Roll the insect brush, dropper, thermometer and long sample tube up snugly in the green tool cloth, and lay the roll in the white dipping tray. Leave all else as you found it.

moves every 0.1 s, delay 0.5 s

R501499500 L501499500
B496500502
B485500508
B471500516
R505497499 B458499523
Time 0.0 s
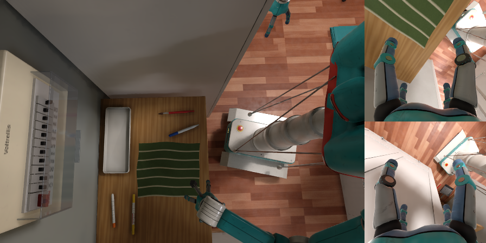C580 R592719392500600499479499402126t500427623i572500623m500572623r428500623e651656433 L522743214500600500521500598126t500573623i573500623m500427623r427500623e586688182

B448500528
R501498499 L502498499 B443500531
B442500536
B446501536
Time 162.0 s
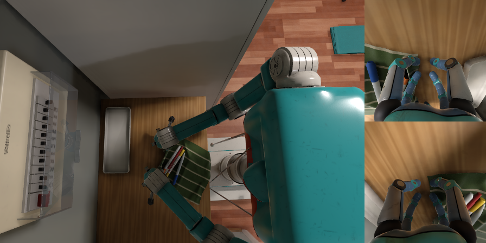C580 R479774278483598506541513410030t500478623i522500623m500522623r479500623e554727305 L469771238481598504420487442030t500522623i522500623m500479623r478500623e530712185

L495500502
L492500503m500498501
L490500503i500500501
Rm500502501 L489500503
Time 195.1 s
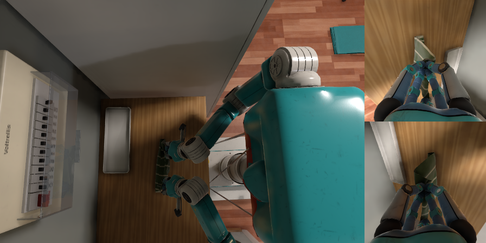C580 R488746264454589503558533425001t500490624i506500624m500504627r493500625e557729310 L487745232453588503433467434003t500510624i509500626m500494627r494500625e544722170

R481499501499500497500 L481499501500500497500
R476500502500500496500 L477500501500500496500
R474502501500500495500 L475501501500500495500
R474504501500500494500 L475503502500500494500
R475507502500500494500 L476506503500501494500
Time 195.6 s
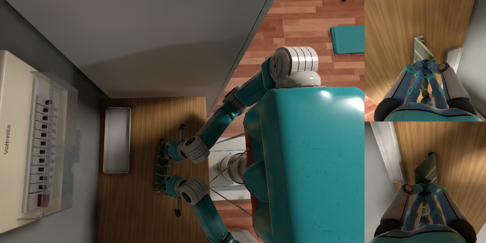C580 R488746264454589503558533425001t500490624i506500624m500504627r493500625e556728310 L486745232453588503433467434003t500510624i509500626m500494627r494500625e544722170

R477509502499500495500 L477509502500500494500
R479512501499500495500 L478512501500500494500
R480514501500500494500 L480514501500500495500
R482516502500500494500 L482516500500500495500
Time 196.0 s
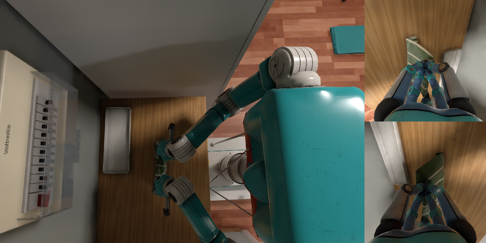C580 R478747264460592503560528425001t500490624i506500624m500504627r493500625e548726308 L476746232459591503431471434003t500510624i509500626m500494627r494500625e537718173

R485518501500500495500 L485519501500500495500
R489520501500500496500 L488521501499500496500
R492521501499500496500 L491522500499500496500
R496522501499500495500e496496493 L496522500500500495500
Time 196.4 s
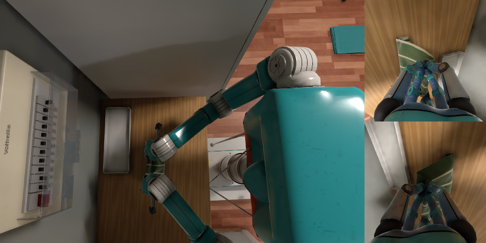C580 R468752265468595502562522425001t500490624i506500624m500504627r493500625e540722306 L466751234468595503428478434003t500510624i509500626m500494627r494500625e530713178

R500521500500500495500 L501520500500500495500
R503516500500500496500 L504516500500500496500
R505511500500500496500 L505511500500500496500
R505507500500500497500 L505507501500500497500
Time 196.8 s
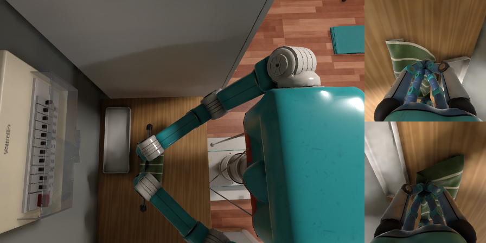C580 R461760266476597502564517425001t500490624i506500624m500504627r493500625e534718305 L459759234475597502427483434003t500510624i509500626m500494627r494500625e525708183

R504504499500500498500t500511494i484500490r518500489 L504504500500500498500t500489494i480500488m500520489r517500489
Rt500504496i492500494m500491494r509500493 Lt500496496i489500492m500510493r508500493
R502499500t500491499i509500498m500513499r492500497 Lt500509499i507500497m500492497r491500498
Rt500482499i521500499m500523497r480500498 L501499500t500517500i518500497m500477498r479500498
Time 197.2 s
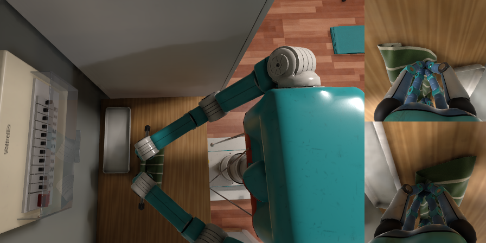C580 R460770266483599501565512425001t500490624i506500624m500504627r493500625e532716302 L459769234482598502426488434003t500510624i509500626m500494627r494500625e523706188

Rt500481500i523500499m500525498r478500499 Lt500518501i520500498m500475498r477500499
Rt500488500i517500500m500517498r484500500 Lm500482498r483500500
R500498500t500496500i508500500r492500500 Lt500504500i508500500m500492498
Lm500498499
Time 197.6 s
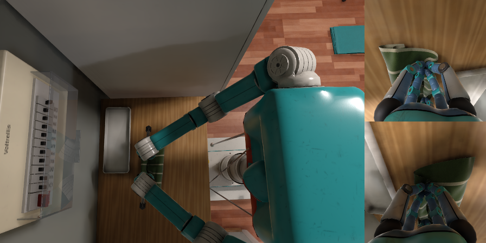C580 R462773266487599501565510425001t500490624i506500624m500505627r492500625e532716302 L460772234486599502425490434003t500510624i509500626m500494627r494500625e523705189

hold
R501497500 L501497500
R501495500 L501495500
R501491500 L500490500
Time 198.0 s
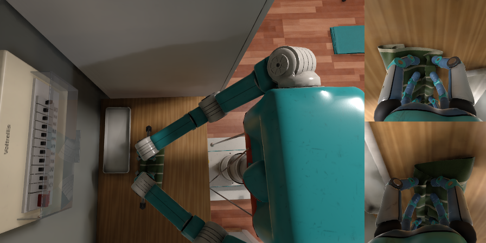C580 R462773266487599501565510425041t500472623i526500623m500526624r474500623e532716302 L460772234486599502425490434041t500528624i526500623m500473624r474500623e523705189

R501486500 L500486500
R501481500 L500480500
R501478499 L501478500
R501484499 L501484500
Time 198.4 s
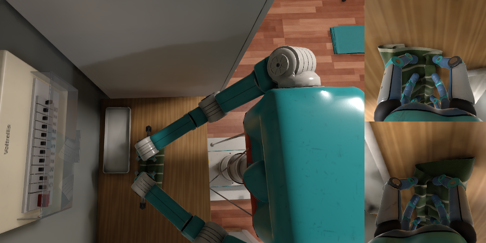C580 R462773266487599501565510425044t500471623i529500623m500529623r471500623e532716302 L460772234486599502425490434044t500529623i529500623m500471623r471500623e523705189

hold
hold
hold
R500498501t500491500i509500500m500509500r491500500 L503494494503500499500
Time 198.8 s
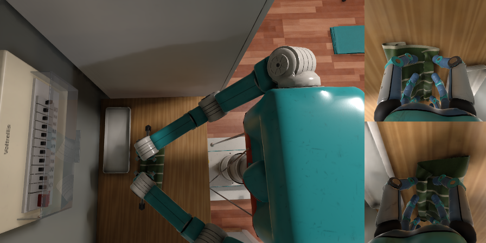C580 R462768266487599501565510425044t500471623i529500623m500529623r471500623e532716302 L460767234486599502425490434044t500529623i529500623m500471623r471500623e523705188

R500496501t500483500i518500500m500517500r483500500 L506489487506499499500
R501494500t500481500i520500500m500520500r481500500 L509486480509498499500e514517474
R501493500i514500500r486500500 L511484476511498499500e517518471
R501494500 L511482472512498498500e518516469
R501494500 L511482472512498498500
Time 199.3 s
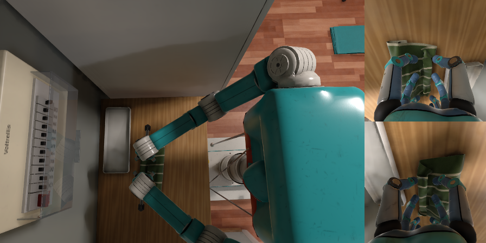C580 R462764266487599501565510425044t500471623i529500623m500529623r471500623e531716302 L460763234486599502425490434044t500529623i529500623m500471623r471500623e523705187

R501494500m500501500 L510485478511498499500
R500495500 L507488484508498499500
L504493492504499499500
hold
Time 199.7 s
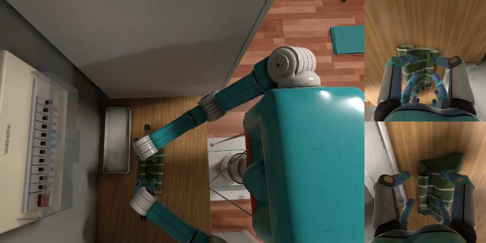C580 R462763266487599501565510425081t500452623i547500623m500547624r454500623e531716302 L463758226487598514427500432044t500529623i529500623m500471623r471500623e528711176

hold
R502498499
R506498493499500499500 L501498500
R515499479499500498500e501499494
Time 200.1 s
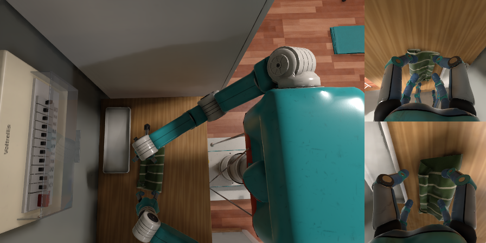C580 R462761266487599501565510425086t500451623i549500623m500550623r451500623e531716303 L467752216489595529429512431044t500529623i529500623m500471623r471500623e534716166

R526499465500500497500e501498492
R531499461500500497500e501498491
R526499470500500497500e501499492
R515499484e500499495
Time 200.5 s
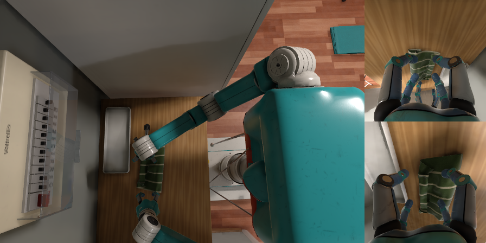C580 R462761265487599501565509425086t500451623i549500623m500550623r451500623e531716302 L467751216489595530429514431044t500529623i529500623m500471623r471500623e534716165

hold
R501498500
hold
hold
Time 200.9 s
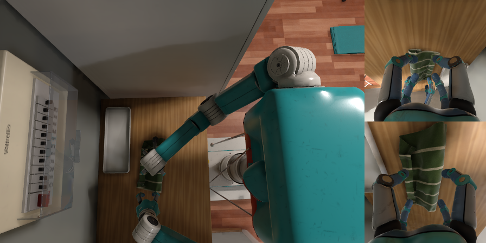C580 R473761251491600500565506425086t500451623i549500623m500550623r451500623e531715299 L467751216489595530429514431044t500529623i529500623m500471623r471500623e534716165

hold
R500510500500501497500
R499521500500502495500
R499521500500501496500
R500516500499500497500
R500512500499500498500
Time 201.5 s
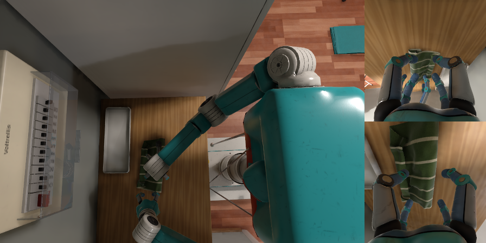C580 R475761249492600500565506425086t500451623i549500623m500550623r451500623e531715298 L467751216489595529429514431044t500529623i529500623m500471623r471500623e534716165

R500510501500500498500
R500508500
R501506500500500499500
hold
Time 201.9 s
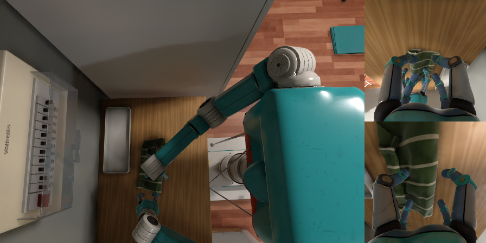C580 R475770249498600501564502424086t500451623i549500623m500550623r451500623e530714296 L467751216489595529429514431044t500529623i529500623m500471623r471500623e534716165

hold
Rt500504500i495500500m500496500r505500500
Rt500512500i488500500m500488500r512500500
Rt500512500i488500500r512500500
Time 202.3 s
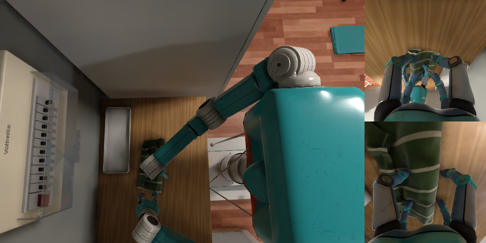C580 R474774249500600500564500424086t500451623i549500623m500550623r451500623e529713295 L467751216489595529429514431044t500529623i529500623m500471623r471500623e534716165

Rt500512500i488500500m500488500r512500500
Rt500512500i488500500m500488500r512500500
Rt500512500i488500500m500488500r512500500
Rt500512500i488500500m500487500r512500500
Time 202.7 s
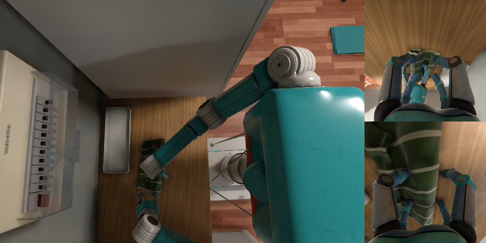C580 R475775249501600500564499424083t500453623i547500623m500549623r452500623e529713295 L467751216489595529429514431044t500529623i529500623m500471623r471500623e534716165

Rt500500499i499500500m500487500r500500499
Rt500506498i492500498m500493498r506500498
R501501501t500509498i489500497m500491497r509500498
Rt500509498
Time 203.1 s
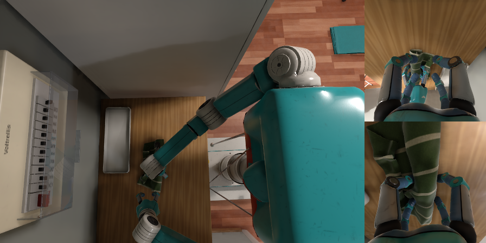C580 R475775249501600500564499424055t500467623i535500623m500535623r465500623e529713295 L467751216489595529429514431044t500529623i529500623m500471623r471500623e534716165

hold
Rt500508498
hold
hold
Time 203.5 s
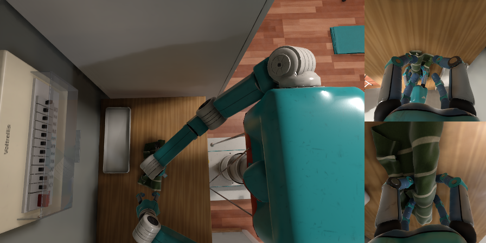C580 R475774249501600500564499424050t500468624i534500624m500531624r467500623e529713295 L467751216489595529429514431044t500529623i529500623m500471623r471500623e534716165

hold
hold
hold
hold
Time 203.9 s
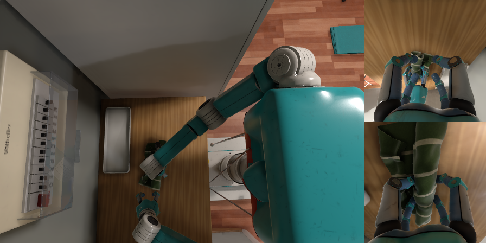C580 R474774249500600500564500424049t500469624i533500624m500531624r468500624e529713295 L467751216489595529429514431044t500529623i529500623m500471623r471500623e534716165

hold
hold
hold
hold
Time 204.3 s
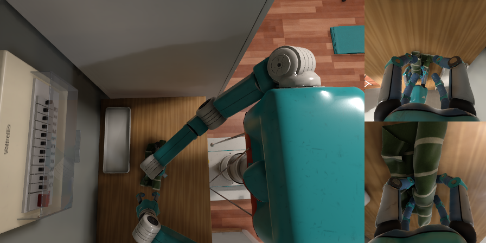C580 R474774249500600500564500424049t500469624i533500624m500531624r468500624e529713295 L467751216489595529429514431044t500529623i529500623m500471623r471500623e534716165

hold
hold
hold
hold
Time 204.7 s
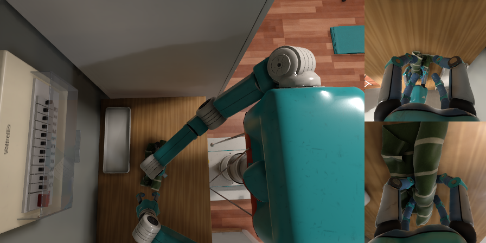C580 R474774249500600500564500424049t500469624i533500624m500531624r468500624e529713295 L467751216489595529429514431044t500529623i529500623m500471623r471500623e534716165

hold
hold
hold
hold
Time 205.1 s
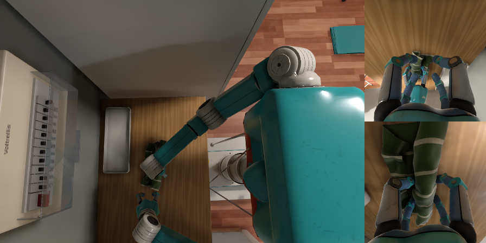C580 R474774249500600500564500424049t500469624i533500624m500531624r468500624e529713295 L467751216489595529429514431044t500529623i529500623m500471623r471500623e534716165

hold
hold
hold
hold
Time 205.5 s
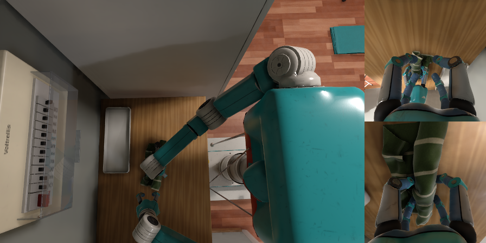C580 R474774249500600500564500424049t500469624i533500624m500531624r468500624e529713295 L467751216489595529429514431044t500529623i529500623m500471623r471500623e534716165

hold
hold
hold
hold
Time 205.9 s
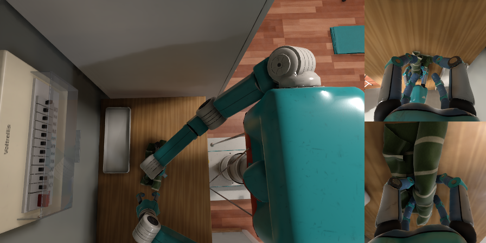C580 R474774249500600500564500424049t500469624i533500624m500531624r468500624e529713295 L467751216489595529429514431044t500529623i529500623m500471623r471500623e534716165

hold
hold
hold
hold
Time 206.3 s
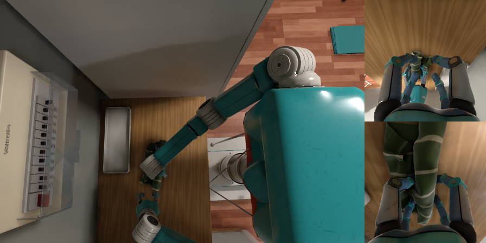C580 R474774249500600500565500424049t500469624i533500624m500532624r468500624e529713295 L467751216489595529429514431044t500529623i529500623m500471623r471500623e534716165

hold
hold
hold
hold
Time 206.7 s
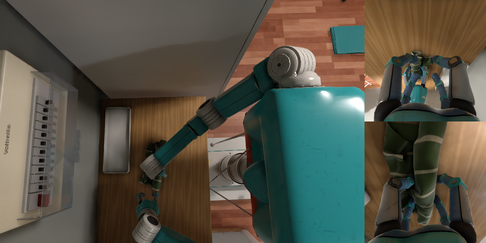C580 R474774249500600500564500424049t500469624i533500624m500532624r468500624e529713295 L467751216489595529429514431044t500529623i529500623m500471623r471500623e534716165

hold
hold
hold
hold
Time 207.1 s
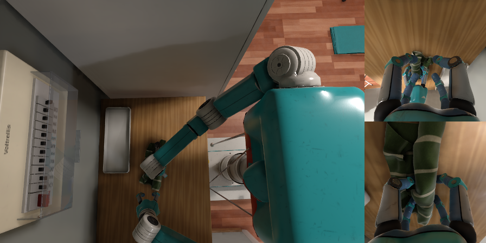C580 R474774249500600500564500424049t500469624i533500624m500532624r468500624e529713295 L467751216489595529429514431044t500529623i529500623m500471623r471500623e534716165

hold
hold
hold
hold
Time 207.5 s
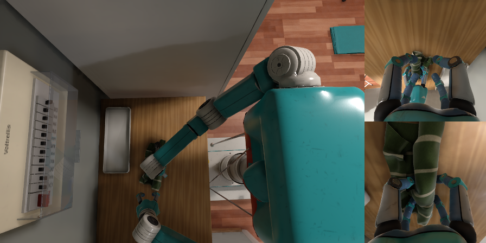C580 R474774249500600500565500424049t500469624i533500624m500532624r468500624e529713295 L467751216489595529429514431044t500529623i529500623m500471623r471500623e534716165

hold
hold
hold
hold
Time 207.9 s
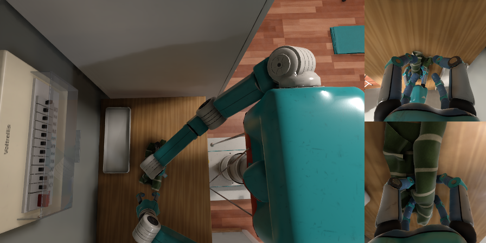C580 R474774249500600500565500424049t500469624i533500624m500532624r468500624e529713295 L467751216489595529429514431044t500529623i529500623m500471623r471500623e534716165

hold
hold
hold
hold
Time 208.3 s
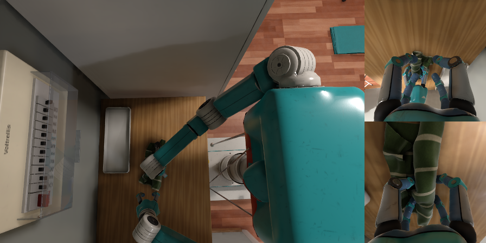C580 R474774249500600500565500424049t500470624i533500624m500532624r468500624e529713295 L467751216489595529429514431044t500529623i529500623m500471623r471500623e534716165

hold
hold
hold
hold
Rt500506498i492500498m500493498r507500498
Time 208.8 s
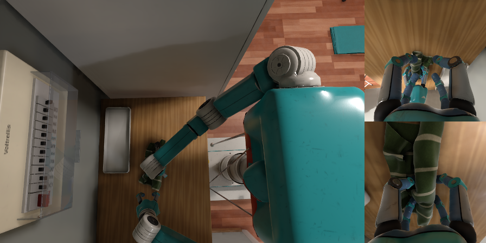C580 R474774249500600500565500424049t500470624i533500624m500532624r468500624e529713295 L467751216489595529429514431044t500529623i529500623m500471623r471500623e534716165

Ri493500498
Rr506500498
Rm500494499r506500499
Rt500505499
Ri494500499
Rr505500499
hold
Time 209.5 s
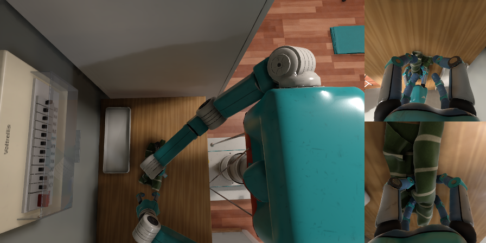C580 R474775249500600500564500424049t500470624i533500624m500532624r468500623e529713295 L467751216489595529429514431044t500529623i529500623m500471623r471500623e534716165

hold
hold
hold
hold
hold
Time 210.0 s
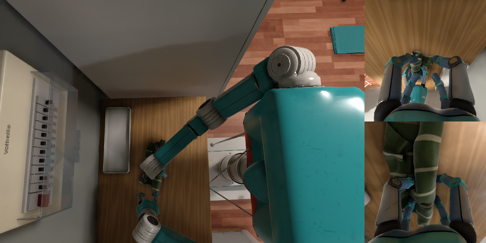C580 R474774249500600500564500424049t500469624i533500624m500532624r468500624e529713295 L467751216489595529429514431044t500529623i529500623m500471623r471500623e534716165

hold
hold
hold
hold
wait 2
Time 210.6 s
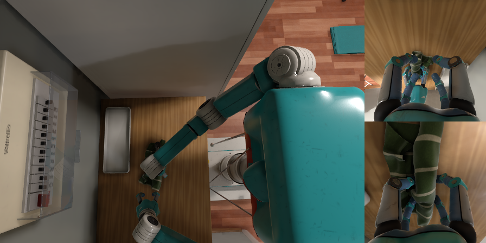C580 R474774249500600500564500424049t500469624i533500624m500532624r468500623e529713295 L467751216489595529429514431044t500529623i529500623m500471623r471500623e534716165

hold
hold
hold
hold
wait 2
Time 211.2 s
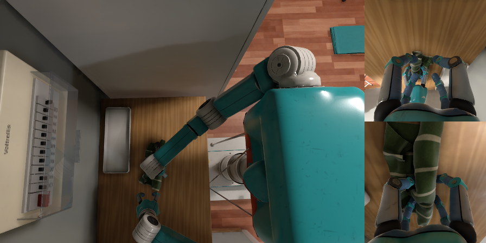C580 R474774249500600500564500424049t500469624i533500624m500532624r468500623e529713295 L467751216489595529429514431044t500529623i529500623m500471623r471500623e534716165

hold
hold
hold
hold
